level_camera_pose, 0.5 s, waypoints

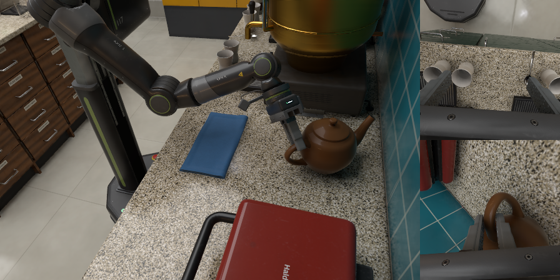R 164 555 551, 32 71 -62, -16 69 71, 17. L -29 392 1249, 0 100 0, 32 0 95, 110. Camera 654, -7 68 73, 100 10 0
R541639388532571438484569571017 L493598562500600500532500595110

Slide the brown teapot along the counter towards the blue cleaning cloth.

R538638389529572436487569571010
